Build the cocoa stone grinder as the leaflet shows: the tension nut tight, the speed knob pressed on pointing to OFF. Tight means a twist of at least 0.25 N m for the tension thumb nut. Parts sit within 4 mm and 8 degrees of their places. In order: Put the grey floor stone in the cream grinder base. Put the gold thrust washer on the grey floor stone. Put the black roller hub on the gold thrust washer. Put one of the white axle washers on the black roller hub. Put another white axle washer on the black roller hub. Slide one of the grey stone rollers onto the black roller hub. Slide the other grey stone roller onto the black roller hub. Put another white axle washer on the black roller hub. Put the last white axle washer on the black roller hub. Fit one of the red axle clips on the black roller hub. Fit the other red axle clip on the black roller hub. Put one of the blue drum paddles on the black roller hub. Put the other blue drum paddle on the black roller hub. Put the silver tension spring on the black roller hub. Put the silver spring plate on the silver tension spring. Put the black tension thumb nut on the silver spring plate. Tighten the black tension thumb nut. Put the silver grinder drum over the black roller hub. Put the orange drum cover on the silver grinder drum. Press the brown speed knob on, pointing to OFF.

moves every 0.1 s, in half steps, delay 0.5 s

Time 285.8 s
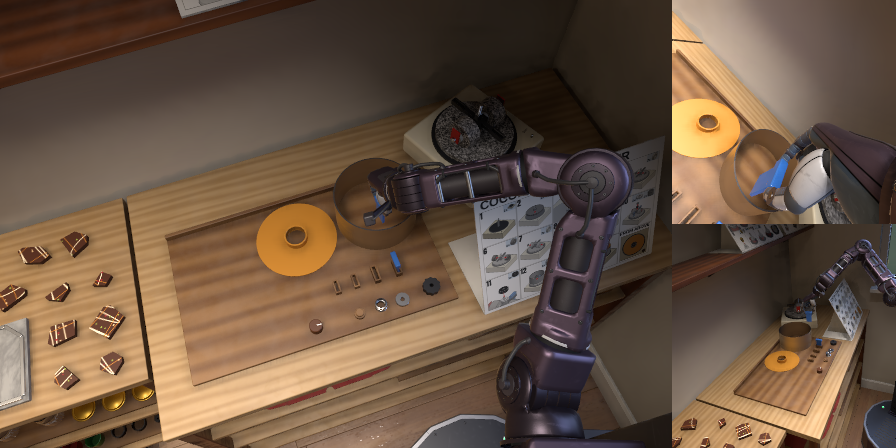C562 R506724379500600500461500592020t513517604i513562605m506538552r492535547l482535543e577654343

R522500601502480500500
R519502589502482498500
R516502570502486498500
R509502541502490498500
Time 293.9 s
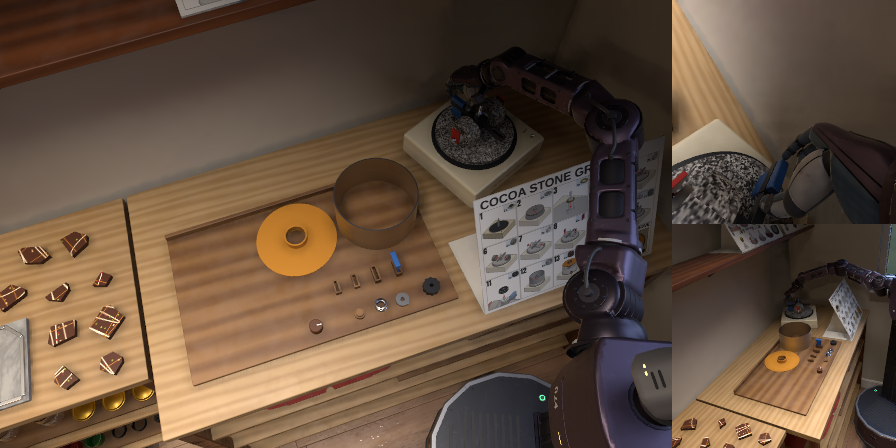C562 R557749464499600501437499577031t512509604i512570605m506536558r492534551l482534546e608690391

hold
R498498498
Rm500500501
hold
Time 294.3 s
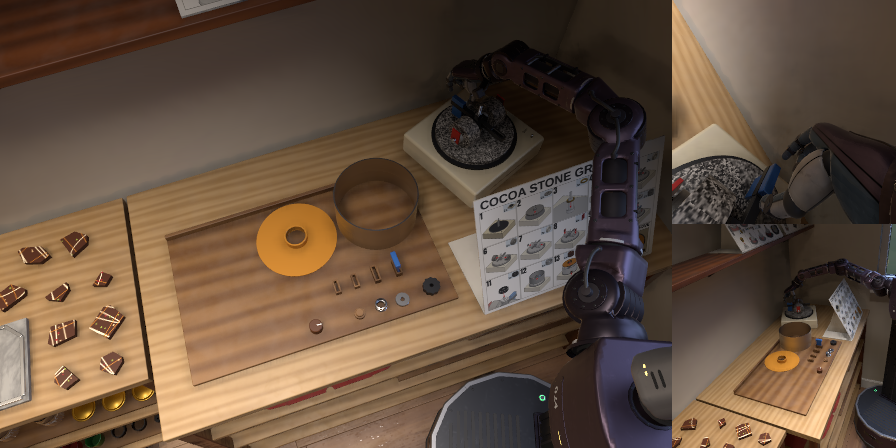C562 R557744464499600501437499577031t513509604i512570605m506536562r491534555l482533550e609689391

R492490498500504500500t500499500i500501500
R480478501500512500500
R468468494500522498500
R459462484500528498500
R464468460500528500500
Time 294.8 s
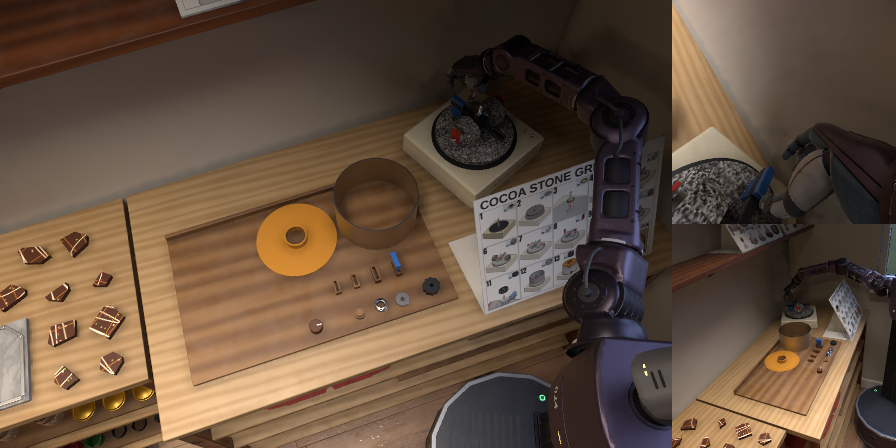C562 R557741464499600501437499577031t513509604i512570605m506536562r492534555l482533550e609688391

R480482431500524500500
R493492411500518500500e526428469
R499496406500516500500
R499498412498516502500
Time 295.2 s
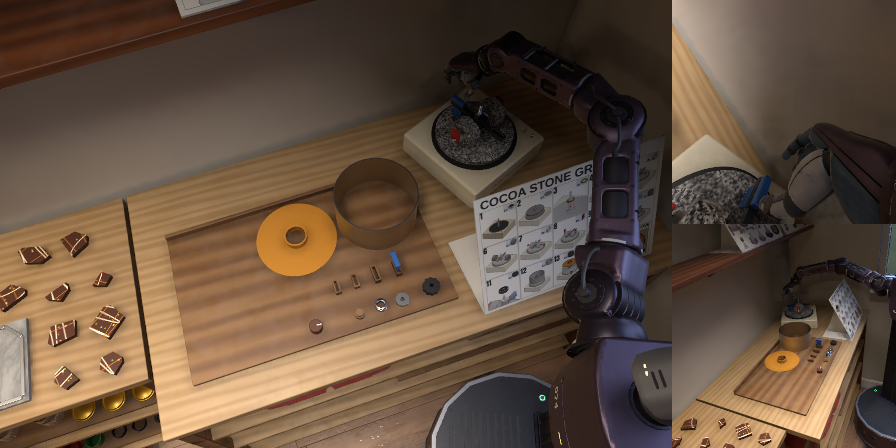C562 R554737464500600500443499582032t513508604i512570605m506536563r492534555l482533550e607686391

R498500426498514502500
R499502450
R499500476498504500500
R498500492
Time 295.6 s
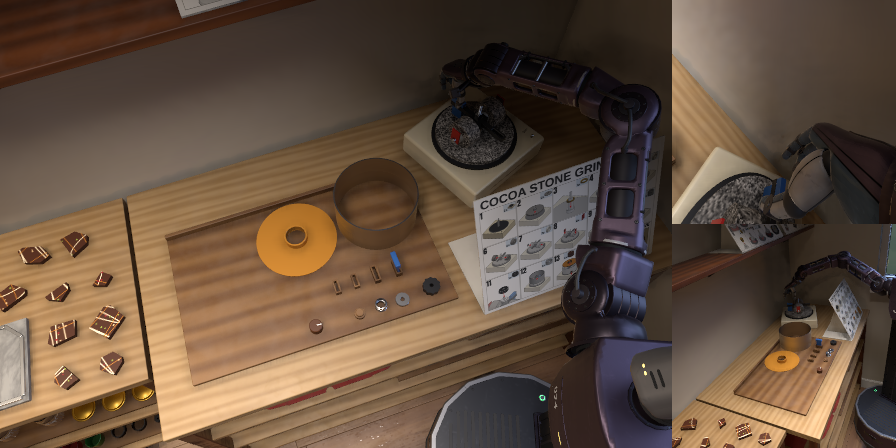C562 R549733455500600501457499590032t513508604i512570605m506536563r492534555l482533550e609675387

hold
hold
hold
R500490498e498490500
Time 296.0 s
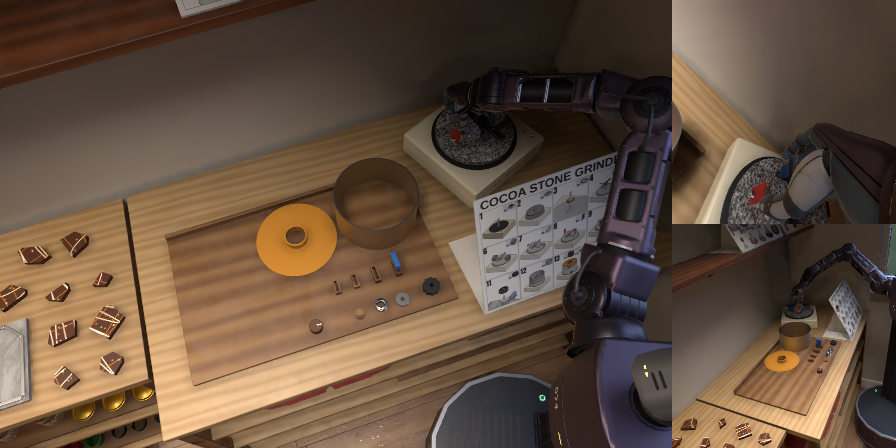C562 R550733438500600501466499594032t513508604i512570605m506536563r492534555l482533550e612666382

R500474498e498474500
R498456498e498460500
R498446498e500456500
R500444498e502456500
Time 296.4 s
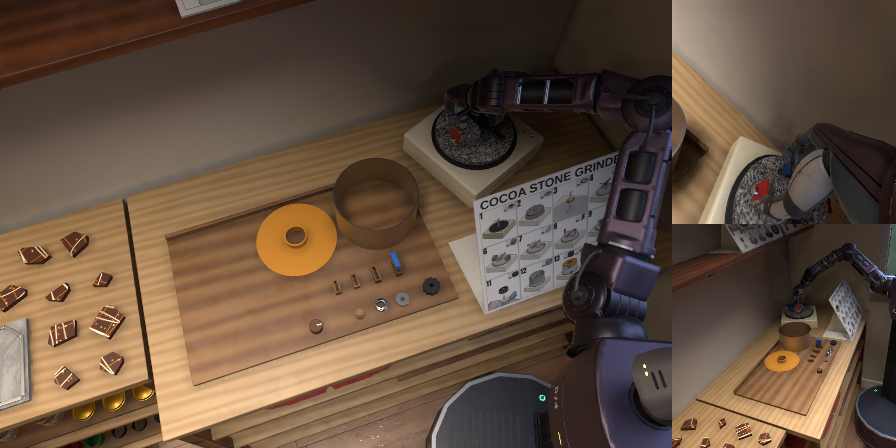C562 R550733437500600500467500594032t513508604i512570605m506536563r492534555l482533550e612665382

R500450498e500456500
R498456498e498458502
R498468498e498462504
R498484498e498478506
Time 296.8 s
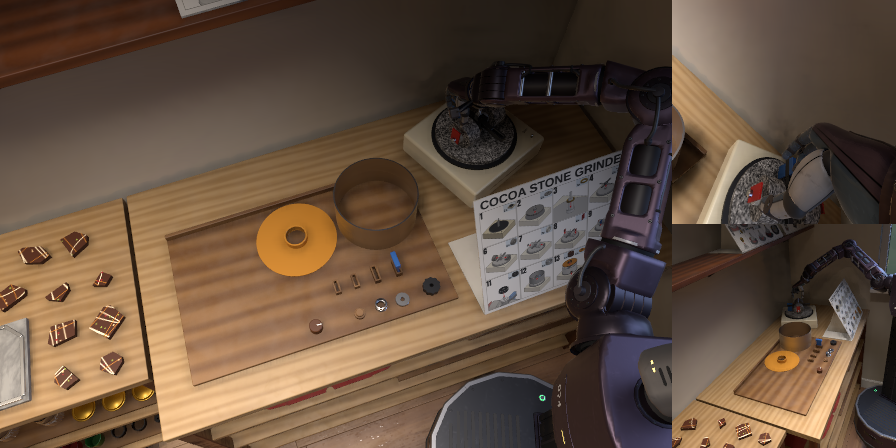C562 R549727437500600500467500594032t513508604i512570605m506536563r492534555l482533550e612661382

hold
hold
hold
hold
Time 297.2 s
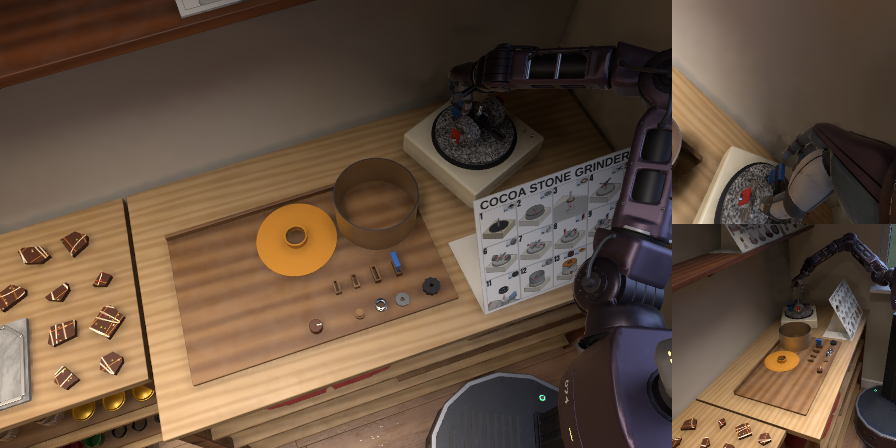C562 R550717437500600500467500594032t513508604i512570605m506536563r492534555l482533550e612651381

hold
B499502504
B495506517
B489512534
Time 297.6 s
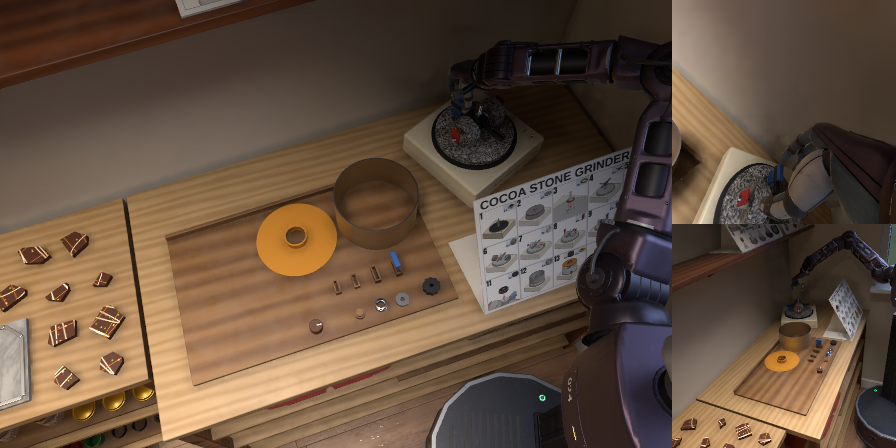C562 R550716437500600500467500594032t513508604i512570605m506536563r492534555l482533550e612648382

B483518549
B480522559
B478523564
B479522562
B482520555
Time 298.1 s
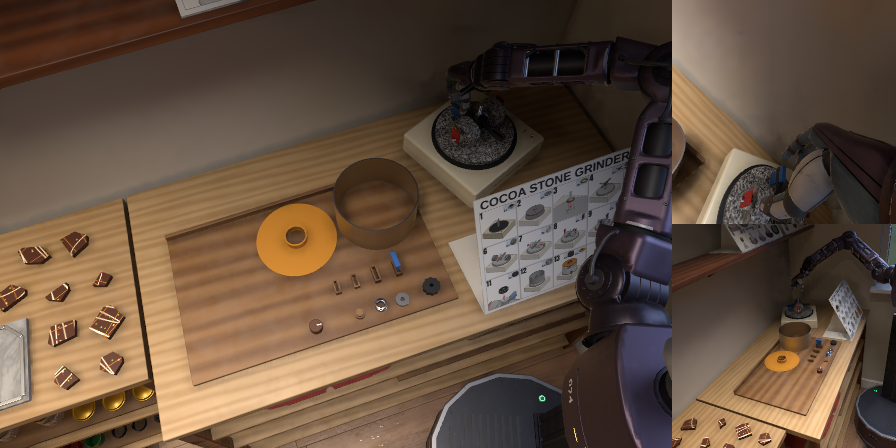C562 R548716436500600500466500594032t513508604i512570605m506536563r492534555l482533550e611648381

R500500500 B486515542
B491509526
hold
hold
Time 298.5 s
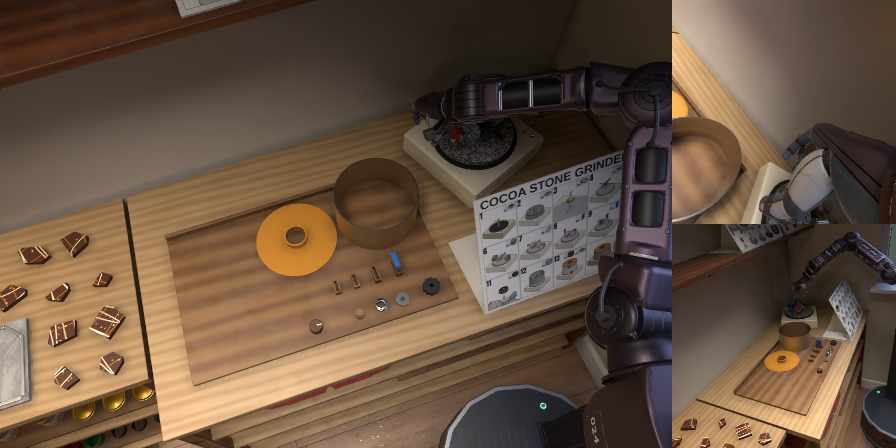C562 R531715416500600500452500588032t513508604i512570605m506536563r492534555l482533550e600648371

hold
hold
hold
hold
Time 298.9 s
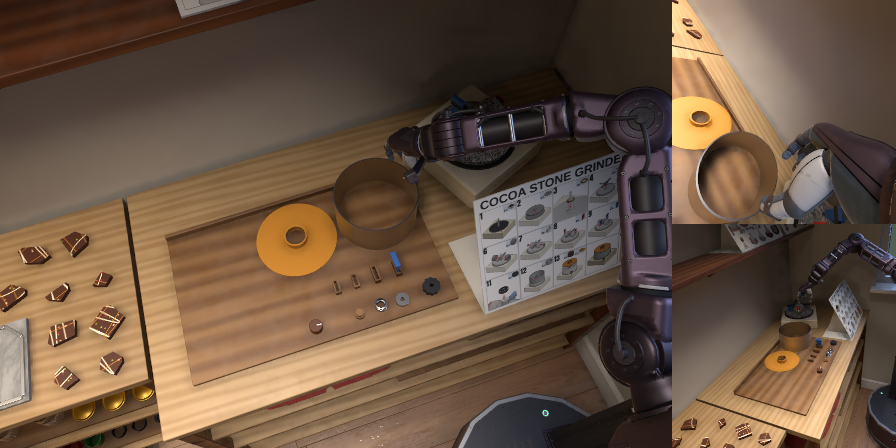C562 R517715394500600500439500579032t513508604i512570605m506536563r492534555l482533550e593648362

hold
hold
R502500468500510500500
R505504439500520500500
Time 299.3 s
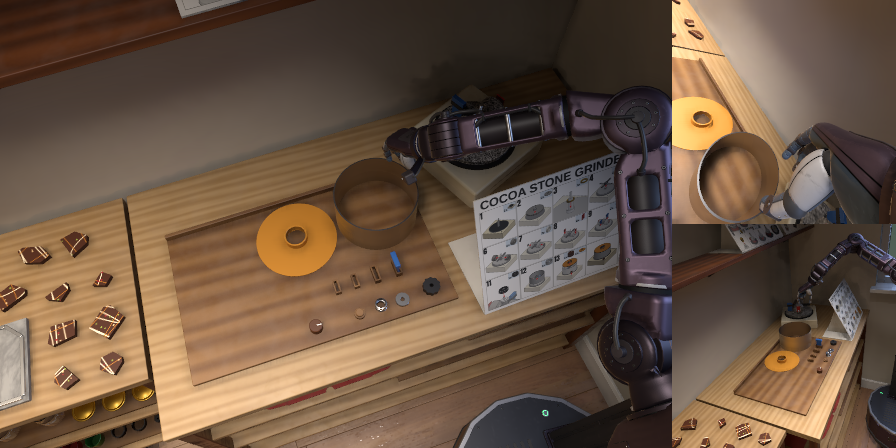C562 R516716395500600500439500579032t513508604i512570605m506536563r492534555l482533550e593648362

R504522420500526500500
R502548419500528500500
R499576437501522498500
R499596454498516499500
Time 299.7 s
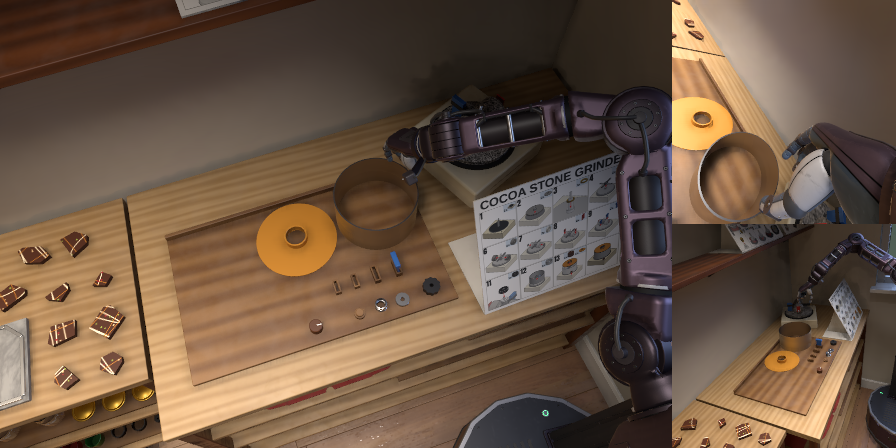C562 R517716394500600500439500579032t513508604i512570605m506536563r492534555l482533550e593648362

R500602463498514499500
R501602466500512500500
R503600467500512500500
R504598469500512500500
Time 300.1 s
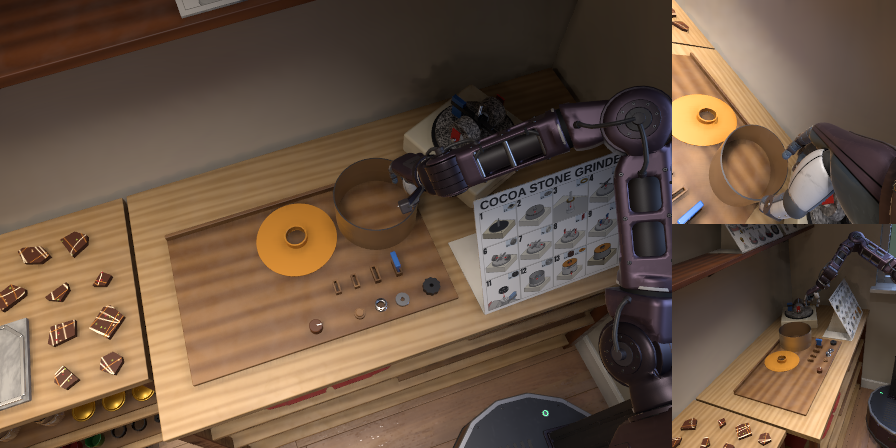C562 R518720381499600500452500588032t513508604i512570605m506536563r492534555l482533550e590646361

R504586474500510500500
R503568477500506500500
R502538486500504500500
hold
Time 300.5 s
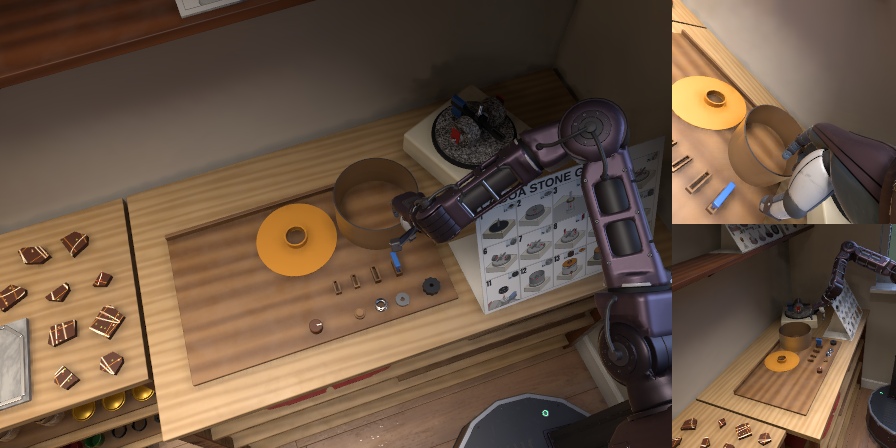C562 R518740373500600500462500592032t513508604i512570605m506536563r492534555l482533550e581658366

hold
hold
hold
hold
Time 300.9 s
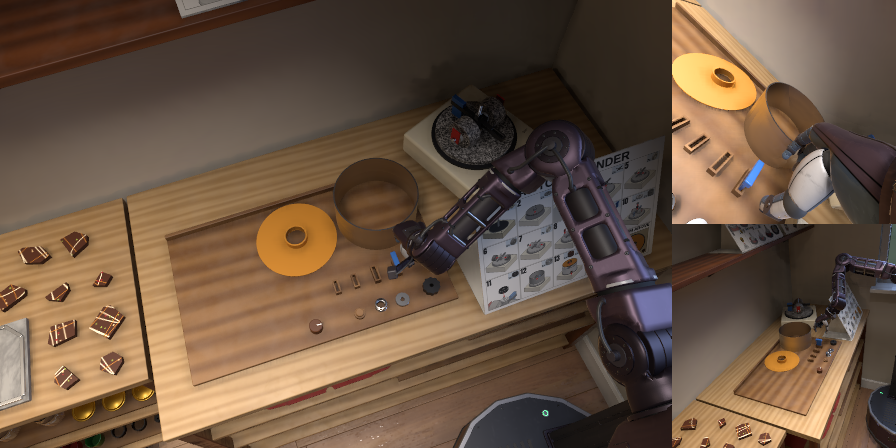C562 R518757368500600499468501595032t513508604i512570605m506536563r492534555l482533550e575673368

R500498500
hold
hold
R501500498
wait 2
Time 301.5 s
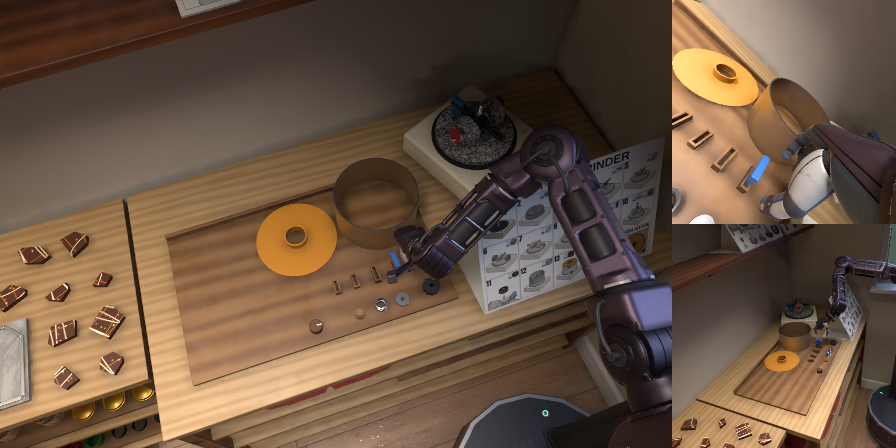C562 R518760367500600499469501595032t513508604i512570605m506536563r492534555l482533550e574675368

R486522507502502501500
R472546515
R475550514501502498500
R489538506
R498520499
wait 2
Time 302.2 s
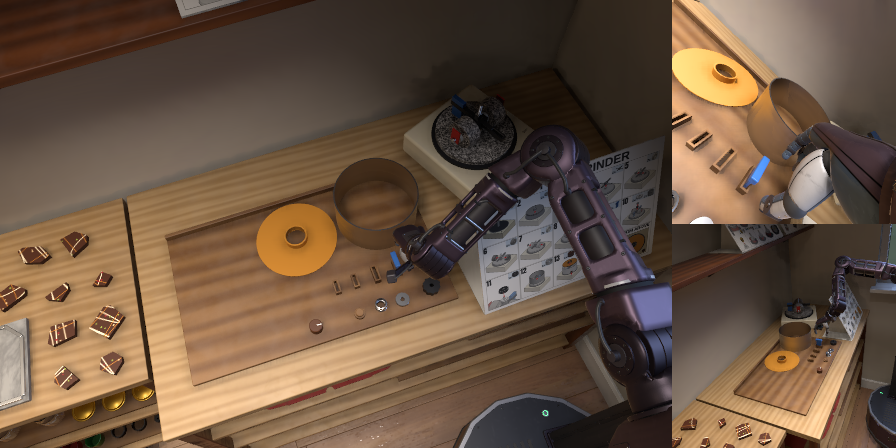C562 R518761368500600500470500595032t513508604i512570605m506536563r492534555l482533550e574677369

hold
Rt500505500i500495500
hold
Rt500505500
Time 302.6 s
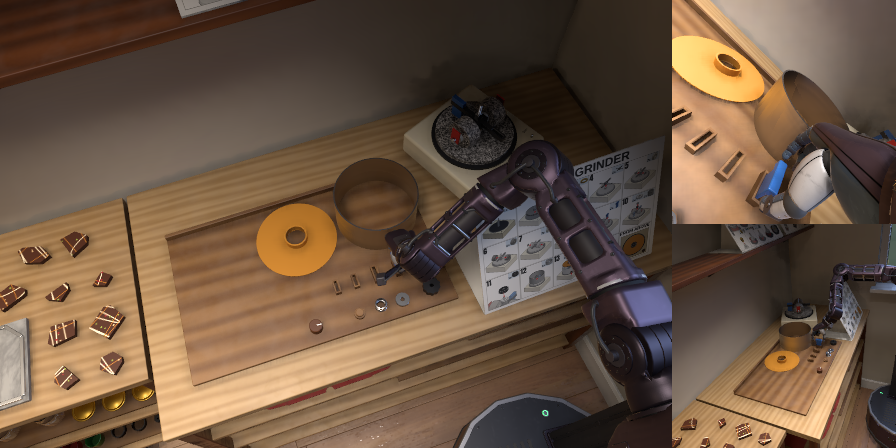C562 R514770370501600500470501596032t513508604i512570605m506536563r492534555l482533550e572685368

Rt500504500i500495500
Rt500504500i500495500
Rt500504500i500494500
Rt500499500i500499500
Rt500506499i501493499m500500499r500500499
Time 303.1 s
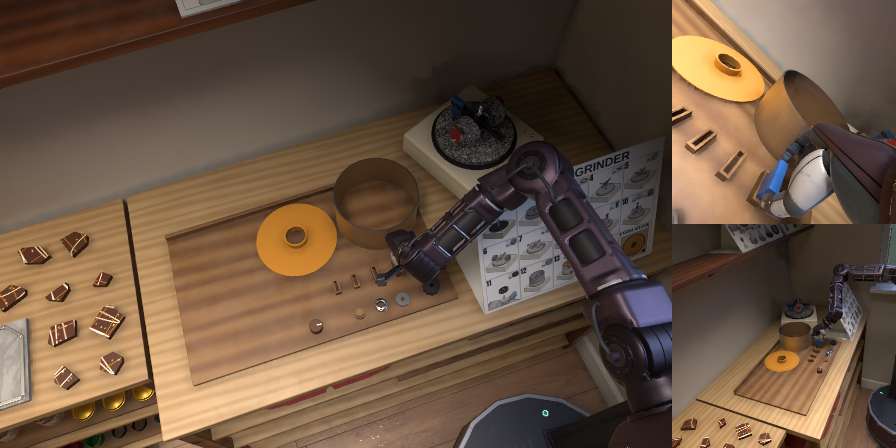C562 R514770370501600500470500596028t513511604i512567605m506536563r492534555l482533550e572685368

Rt501514498i502486497m500500497r500500498l500500498
Rt501519496i502482495
Rm500500497r500500497
Rt501520495i502482495m500500497l501500498
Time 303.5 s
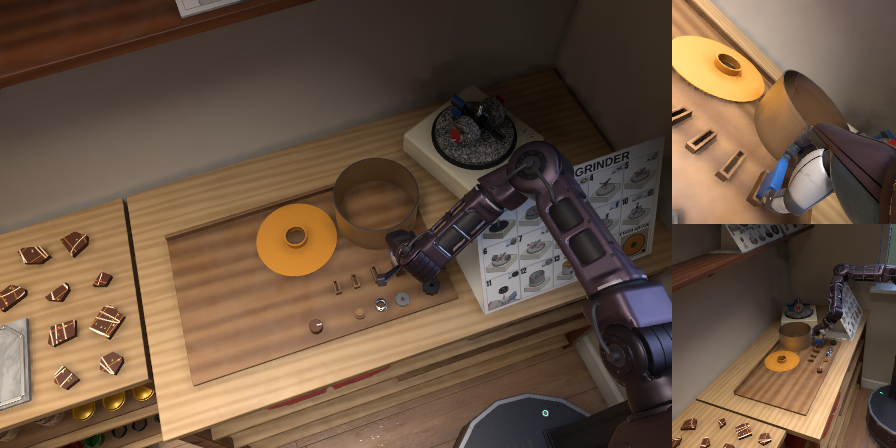C562 R514770370501600500470500596022t513514605i512563606m506536563r492534555l482533550e572685368

R501488498r500500498
R500470496m500500497r500500498l500500498
R500454496t502519496r500500498l500500498
R500448496
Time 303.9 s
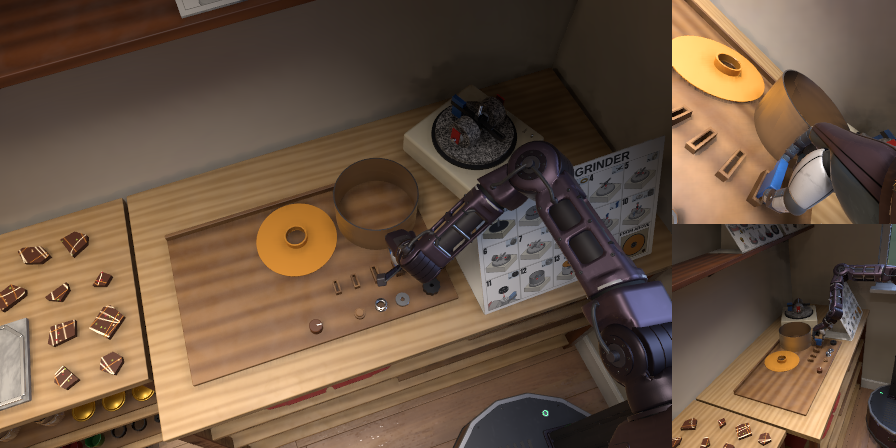C562 R514770370501600500470500596021t513515605i513561605m506536560r492534554l482533548e572685368

R501458498m500500498r500500498l500501498
R501478498
hold
Rm500501498r500501499l500501499
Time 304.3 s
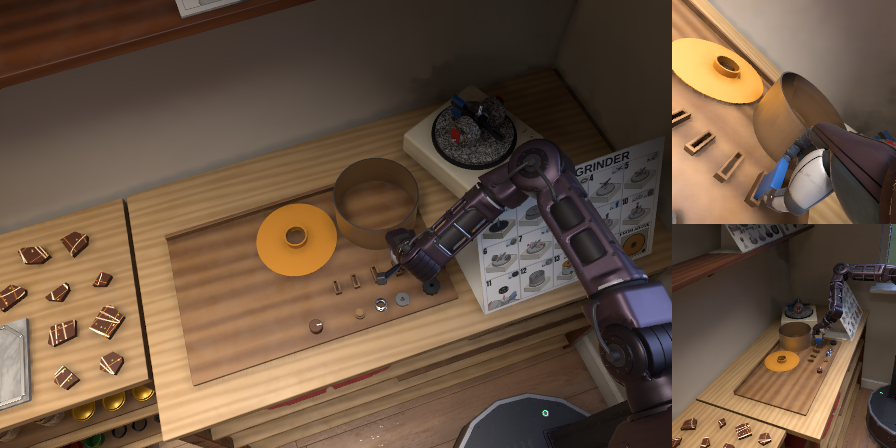C562 R514767370501600500470500596020t513516604i512561605m506536557r492533551l483533546e572683368

hold
R503494499
R509470506
R514442512499498502500t501519495r500501499
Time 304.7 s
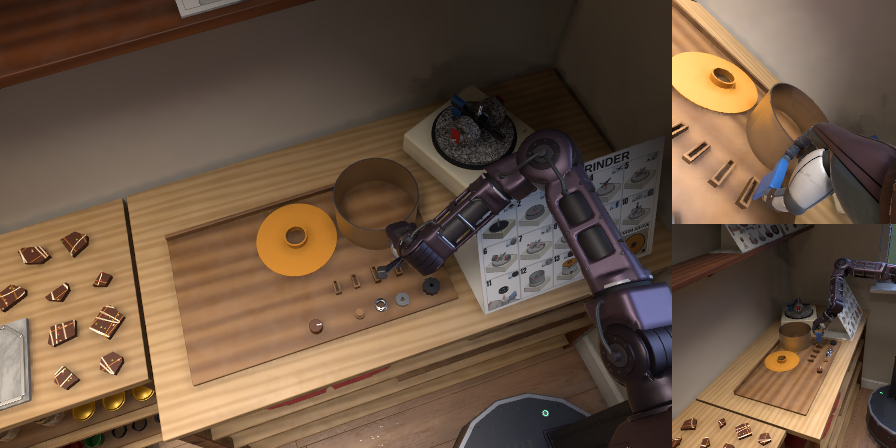C562 R514759369501600500470500596020t513516605i512561605m506536555r492533549l482534544e574678369

R519416518499496502500
R522402522500496500500
R527402535500494500500
R536410549499494502500
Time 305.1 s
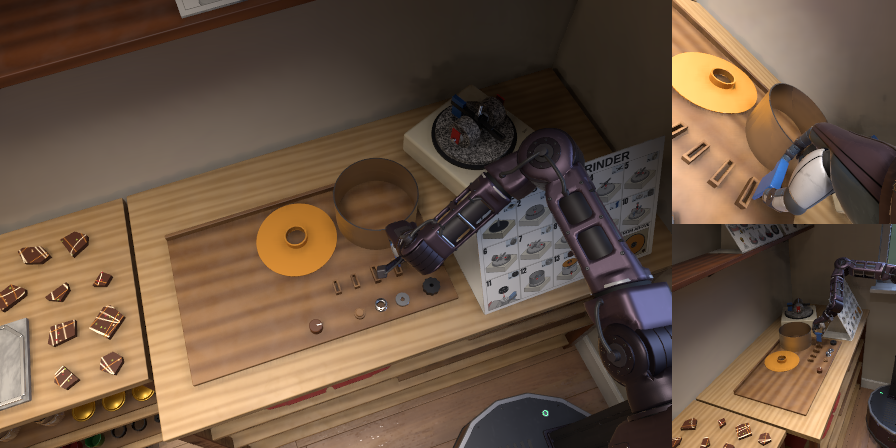C562 R515758370501600500470500596021t513516605i512561605m506537553r492534548l482535543e574677369

R543436571499492502500t501519496r499501499
R547464588499490502500
R547484597499490502500
R547494597499490502500
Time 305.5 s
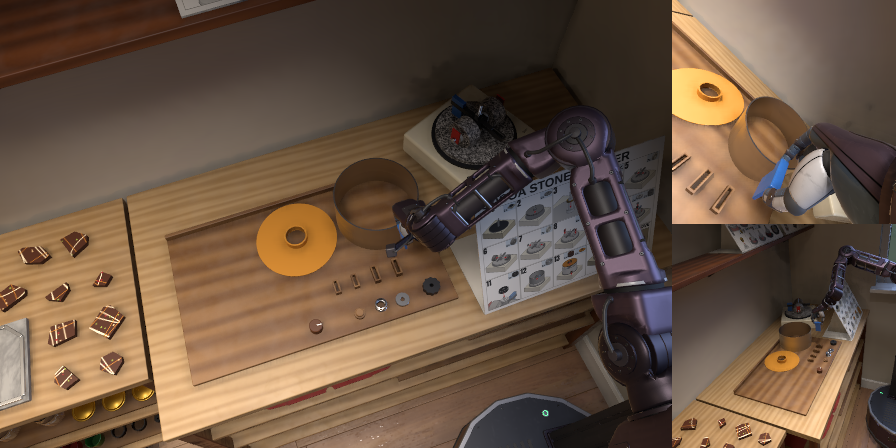C562 R518744373500600500468500595021t513516604i512561605m506537553r492535547l482535543e580662367

R550498596501488503500
R553498593501488503500
R564496588501488503500
R572496583501488503500
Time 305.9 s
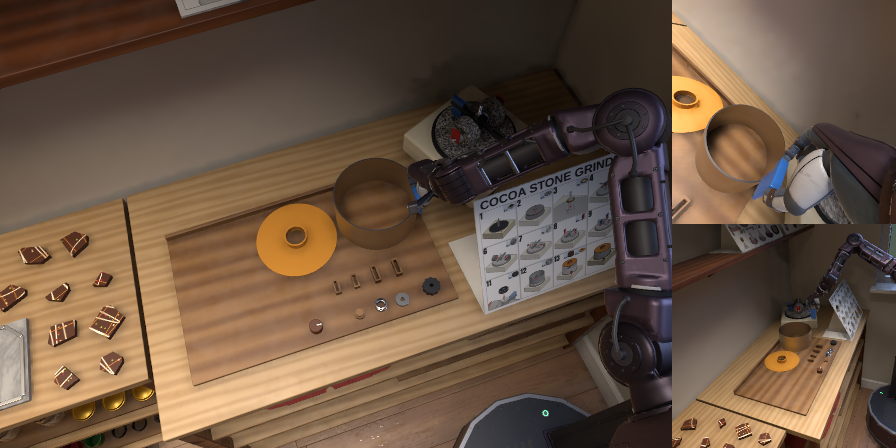C562 R526731387499600499463500593021t513516604i512561605m506537553r491536547l482535543e591648362

R580496575501486503500
R588498565501486503500
R592498554499484502500
R595498547499484502500
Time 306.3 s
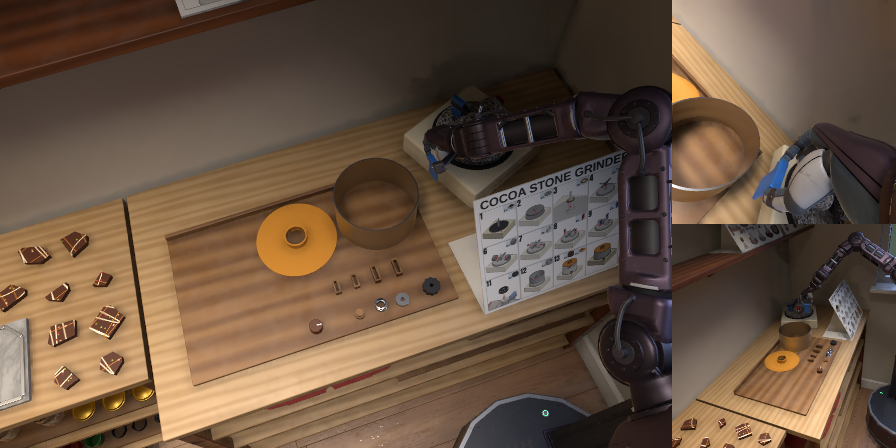C562 R537730410497600498455501589021t513516604i512561605m506537553r491536547l482535543e597647362

R594500544499484502500
R590502545500486500500
R572502546500488500500
R550502542500490500500
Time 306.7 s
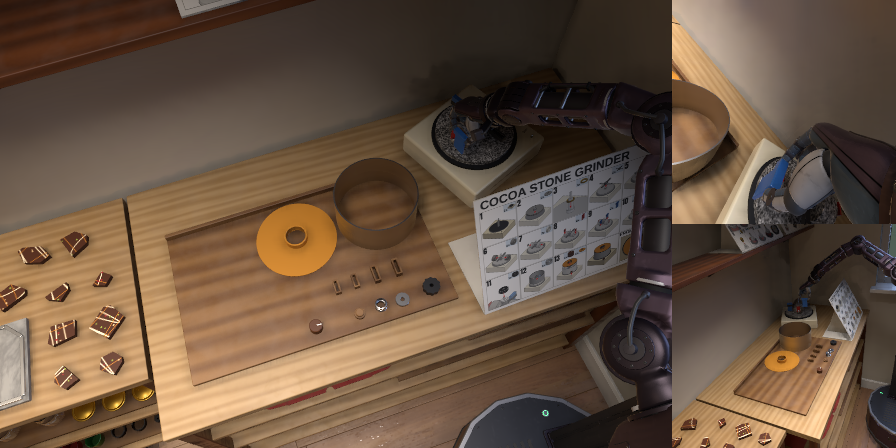C562 R554730426494600497447499585021t513516604i512561605m506537553r491536547l482535543e608654364

R524500525500494500500
R508498507
hold
hold
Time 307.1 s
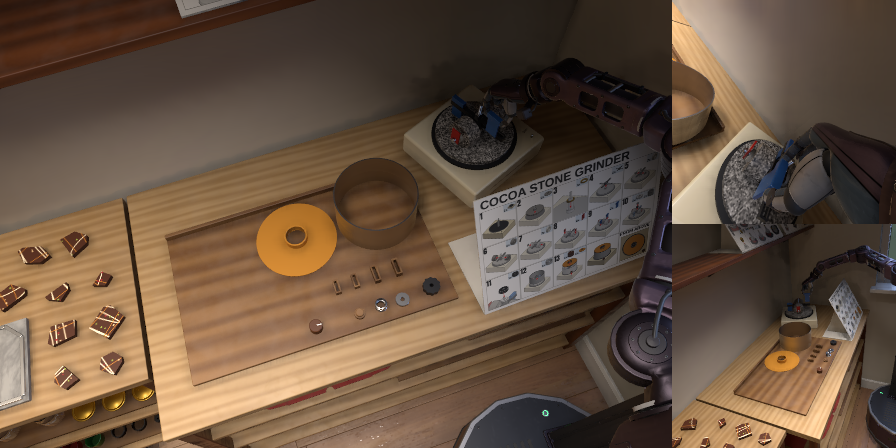C562 R571730435493600496439499579021t513516604i512561605m506537553r491536547l482535543e624670364

hold
hold
hold
R495500496
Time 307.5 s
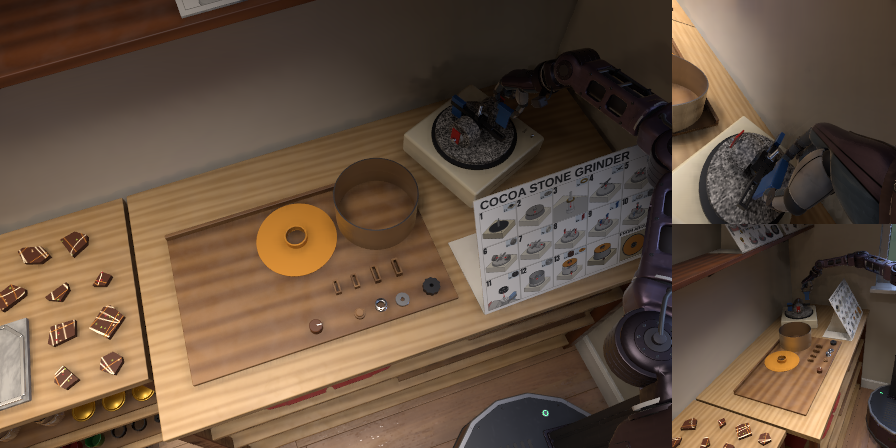C562 R578730441493600495436499576021t513516604i512561605m506537553r491536547l482535543e623678365

hold
hold
hold
R498518495
R499536493
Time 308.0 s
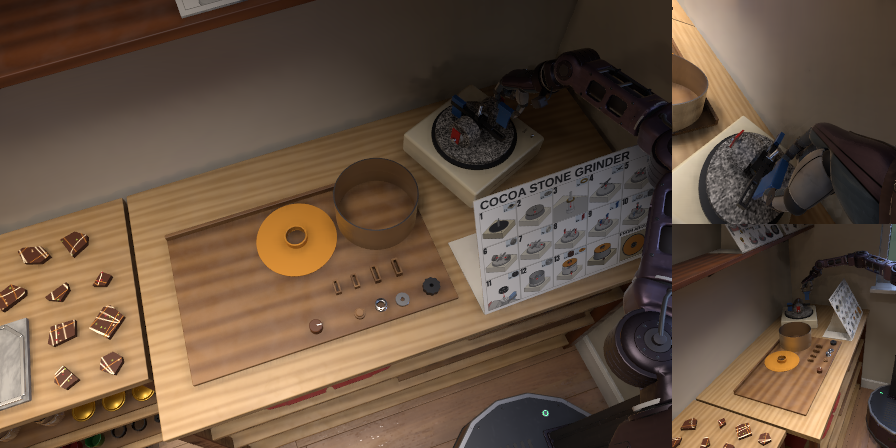C562 R578730441493600495436499577021t513516604i512561605m506537553r491536547l482535543e623678365

R499532493
Rt500519495
hold
hold
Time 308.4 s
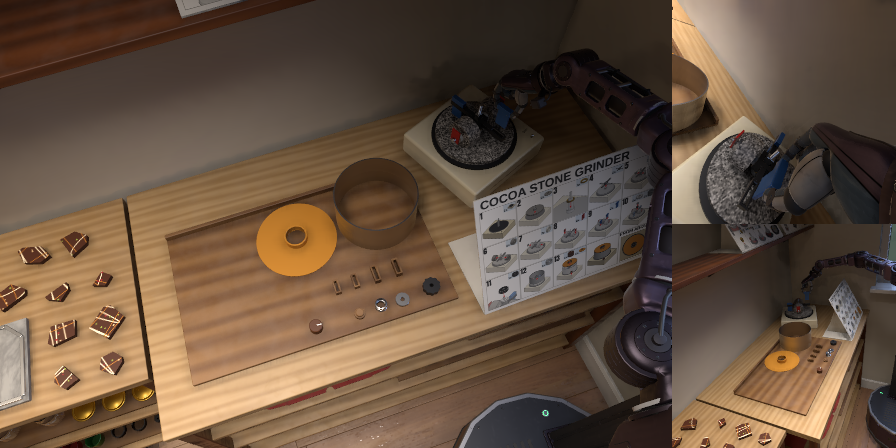C562 R577730441493600495436499577021t513516604i512561605m506537553r491536547l482535543e623678365

hold
R496500499499502502500
R496502499499504504500
hold
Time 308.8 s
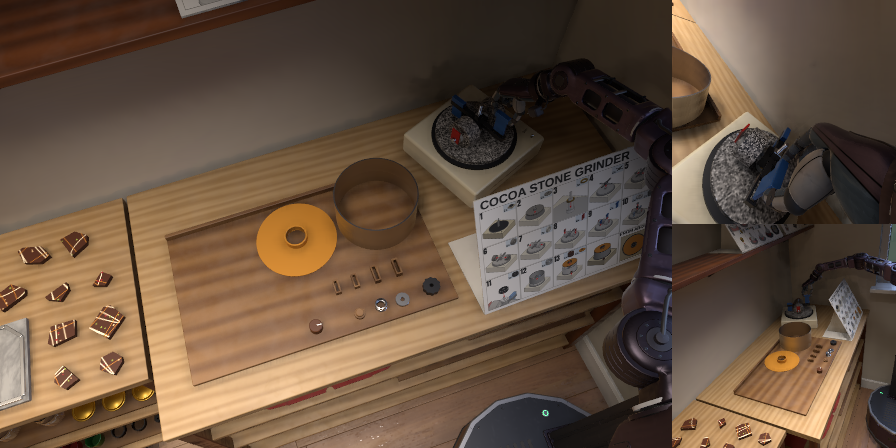C562 R577736440493600495436499577021t513516604i512561605m506537553r491536547l482535543e623680366

hold
hold
hold
R499508497
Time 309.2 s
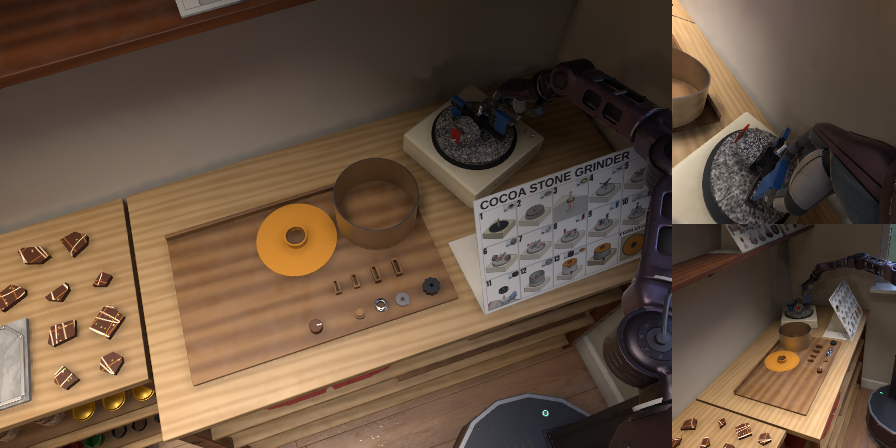C562 R577736441492600495436499577021t512516604i512561605m506537553r491536547l482535543e623681366

R499514497500502500500
R497512497
hold
hold
hold
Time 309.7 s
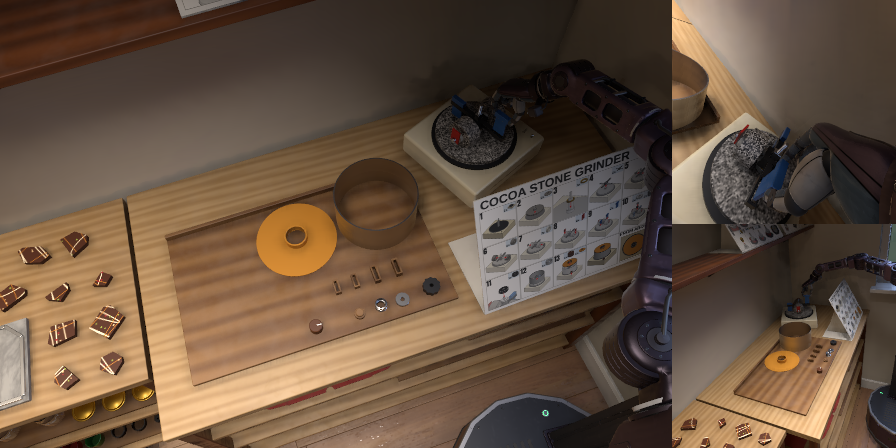C562 R577736441491599495437499578021t512516604i512561605m506537553r491536547l482535543e623681366

hold
hold
R500508496t503519496
R500518496
